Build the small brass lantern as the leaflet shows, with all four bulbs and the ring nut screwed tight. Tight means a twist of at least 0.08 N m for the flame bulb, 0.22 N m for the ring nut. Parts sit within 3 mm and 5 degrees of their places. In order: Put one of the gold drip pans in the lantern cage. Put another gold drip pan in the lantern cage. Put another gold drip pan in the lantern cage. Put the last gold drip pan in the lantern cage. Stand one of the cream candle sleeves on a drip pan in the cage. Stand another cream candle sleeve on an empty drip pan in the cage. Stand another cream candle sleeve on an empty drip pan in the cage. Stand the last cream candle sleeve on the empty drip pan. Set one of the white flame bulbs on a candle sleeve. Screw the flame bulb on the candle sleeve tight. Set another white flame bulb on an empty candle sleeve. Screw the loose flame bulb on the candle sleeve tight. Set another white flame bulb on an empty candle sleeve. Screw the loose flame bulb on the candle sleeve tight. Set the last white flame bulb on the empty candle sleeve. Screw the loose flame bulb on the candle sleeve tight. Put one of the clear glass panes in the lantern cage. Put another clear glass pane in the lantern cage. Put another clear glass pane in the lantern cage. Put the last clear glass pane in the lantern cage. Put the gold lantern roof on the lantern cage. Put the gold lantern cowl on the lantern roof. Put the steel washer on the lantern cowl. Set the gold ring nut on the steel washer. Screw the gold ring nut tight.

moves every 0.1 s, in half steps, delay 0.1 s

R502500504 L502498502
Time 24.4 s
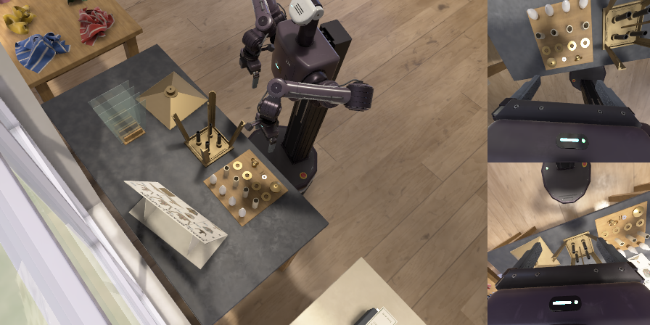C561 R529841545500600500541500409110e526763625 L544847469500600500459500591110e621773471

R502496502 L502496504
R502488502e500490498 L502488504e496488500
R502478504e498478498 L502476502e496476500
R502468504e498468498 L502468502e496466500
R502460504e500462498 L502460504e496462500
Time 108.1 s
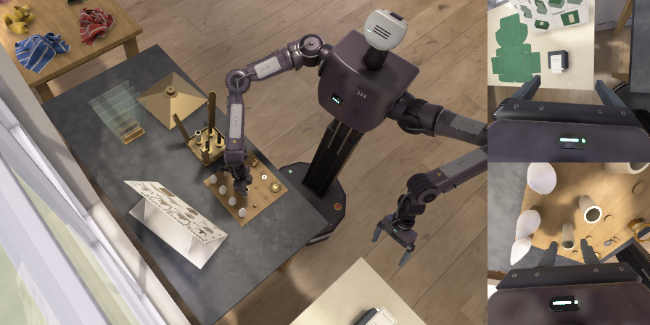C561 R531917443525597494524499597046e517803506 L647833349490588454448535578110e716740408

R500518502498502502460
R500510504498502502460
R502502504500500500460
hold
hold
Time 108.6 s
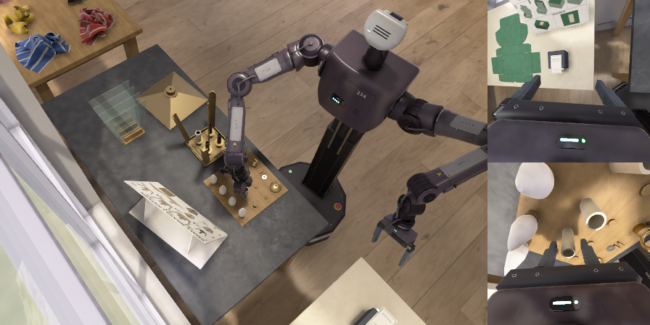C561 R531920443525597494525500597032e518804505 L647833349490588454448535578110e716740408

R500500500500500500468
hold
hold
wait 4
R502480502
R500458504
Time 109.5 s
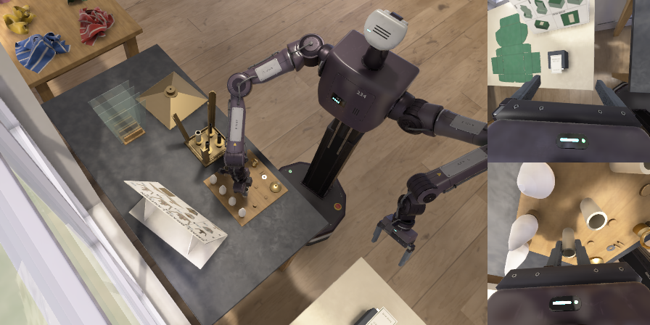C561 R531919443525597494525499597024e517804505 L647833349490588454448535578110e716740408

R493440509498496500500
R486432519500488500500
R470424537500480500500e478446522
R452420554500472498500e478440536
R443424567500468498500
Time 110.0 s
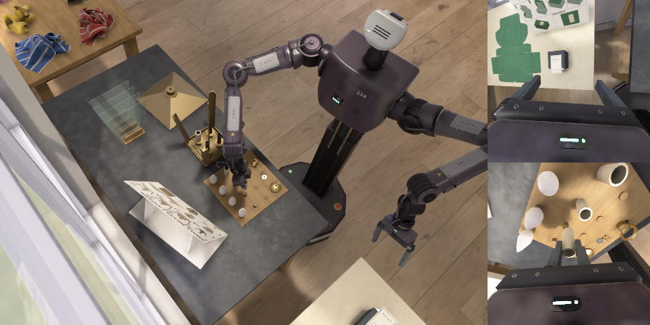C561 R526901448525597496513501599024e511791515 L647833348490588454448535578110e716740408

R440432574502468500500
R436440578502472500500
R436446582500474498500
R435452584500476498500
R433458586502476500500
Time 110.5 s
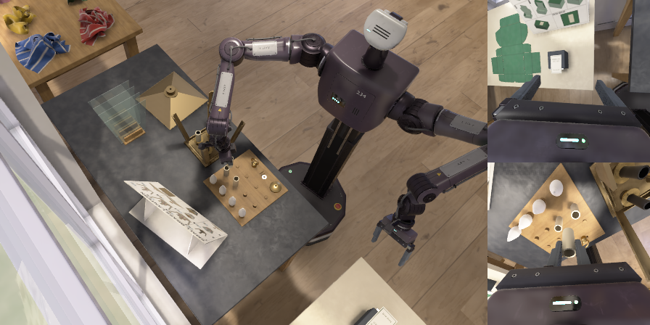C561 R508884469526597503486501599024e509780531 L647833349490588454448535578110e716740408

R431470590502476502500e502478536
R431484590500478500500e505480529
R437506584500478500500
R446524573502480500500
R463536551502484500500
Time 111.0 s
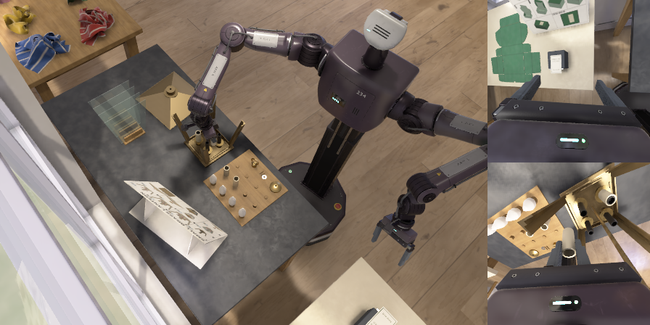C561 R489880492525597509464500593024e510777539 L647833349490588454448535578110e716740408

R479542528500488502500
R493534513
R502522504
hold
hold
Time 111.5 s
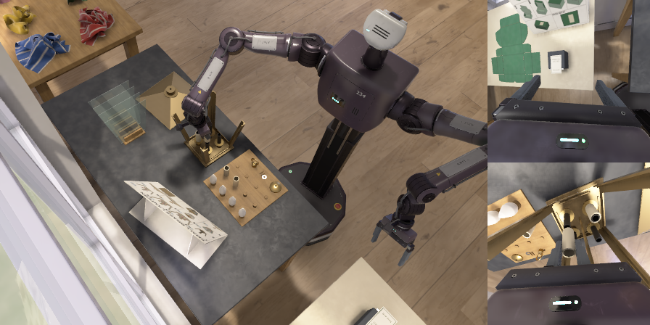C561 R485889498523597511458500591024e510780537 L647833349490588454448535578110e716740408

R502498500
hold
hold
hold
R504498500
hold
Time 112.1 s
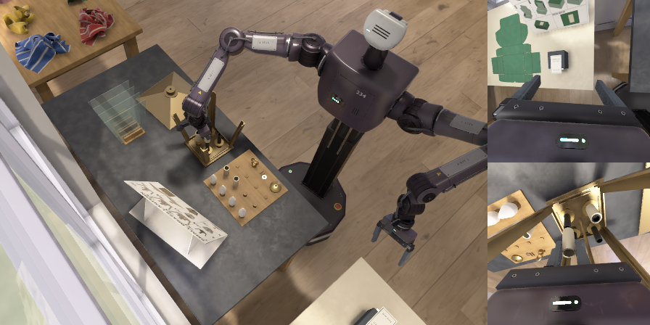C561 R485889498523597511458500591024e510780537 L647833349490588454448535578110e716740408

R502498500
R502498500
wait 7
R502500500
R500504500
R500506502
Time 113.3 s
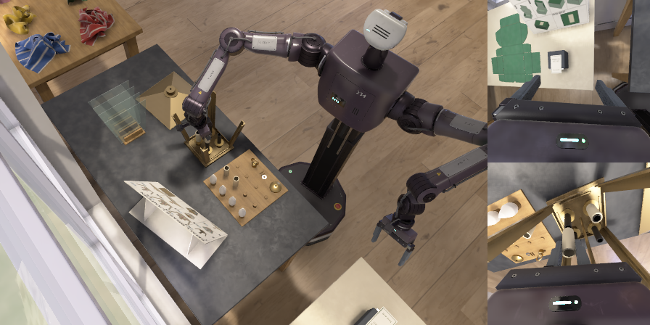C561 R485889497523597511458500591024e509780536 L647833349490588454448535578110e716740408

R502508502
R502508502
R502508502
R502508500
R502508500
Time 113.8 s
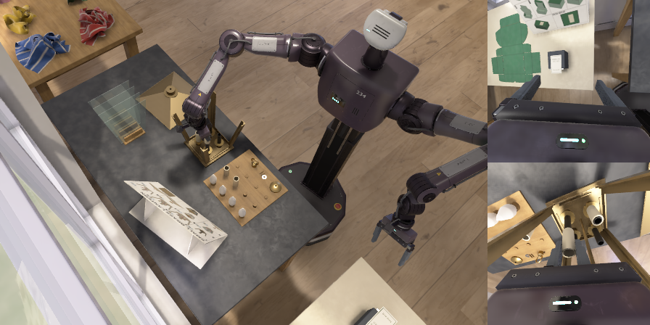C561 R485892497523597511458500591024e509781535 L647833349490588454448535578110e716740408

R502508500
R504508502
R504508502
R502508502
hold
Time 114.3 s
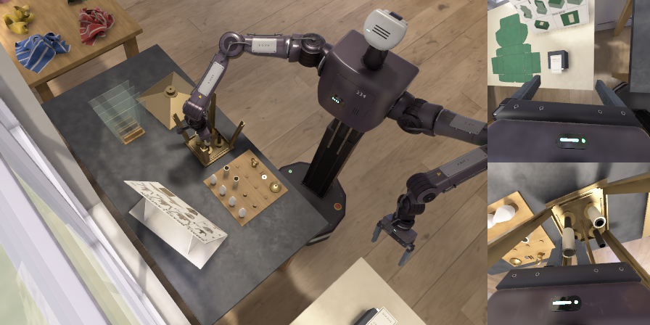C561 R485895497523597511458500591024e509783534 L647833349490588454448535578110e716740408

R502502502
hold
R502498500
hold
R502506502
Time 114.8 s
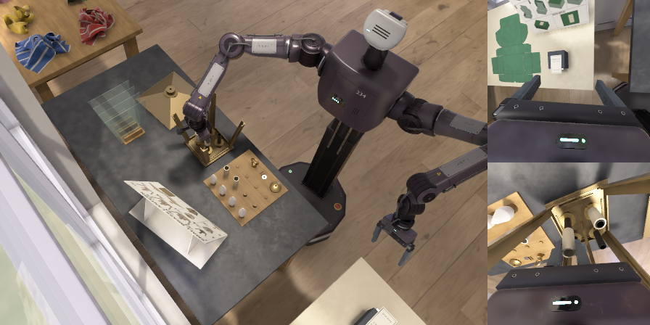C561 R485895497523597511458500591024e509783534 L647833349490588454448535578110e716740408

R502526502
R502544500
R502550502
R502546502
R502532500
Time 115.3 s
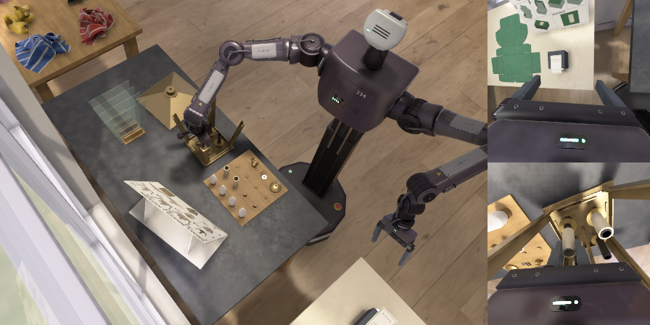C561 R485907497524597511458500591024e510789529 L647833349490588454448535578110e716740408

R502518500500500500514
R502508502500500500513
hold
hold
hold
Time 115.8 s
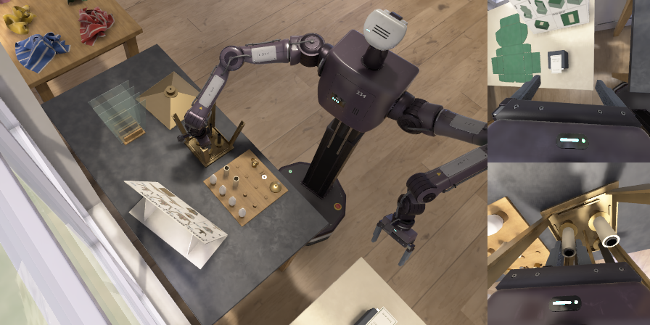C561 R485910497524597511458500591037e510791527 L647833349490588454448535578110e716740408

hold
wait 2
R502478502
R502458502
R504446500
R509438495500504500509
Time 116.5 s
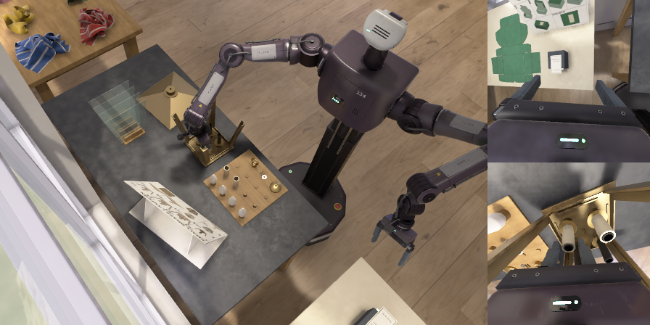C561 R485904497524597511458500591037e510787531 L647833349490588454448535578110e716740408

R524434478500514500500
R544436458500524500500e500472520
R562448440500530500500e501478510
R574464425500534500500e500490496
R577488417500534500500
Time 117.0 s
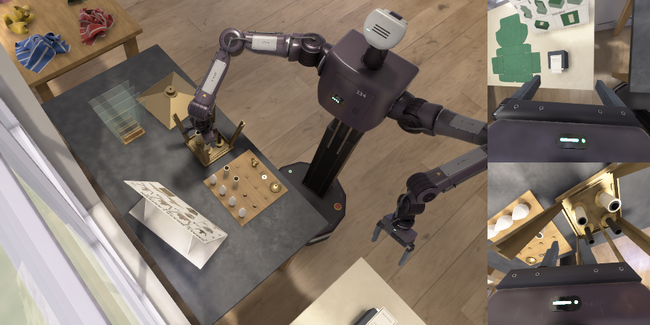C561 R496888486524597506477500597046e510780537 L647833349490588454448535578110e716740408

R575510413500534500500
R571530415500534500500
R564542420500536500500
R555552431498536498500
R542556446498532498500
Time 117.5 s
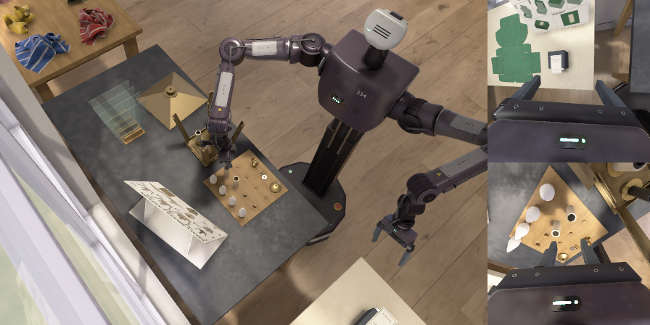C561 R515895462525597498511500599046e510788525 L647833348490588454448535578110e716740408

R525556470498522500500
R513550487498512500500
R504536498
R500520502
R500508504
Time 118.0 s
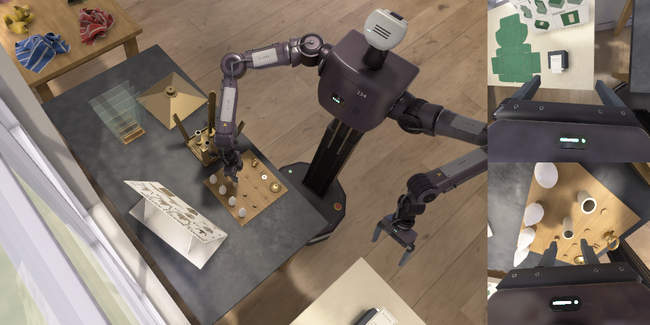C561 R520908456525597494525500597046e512796520 L647833349490588454448535578110e716740408

hold
R500500502
hold
R502502502
R500516504e502504484
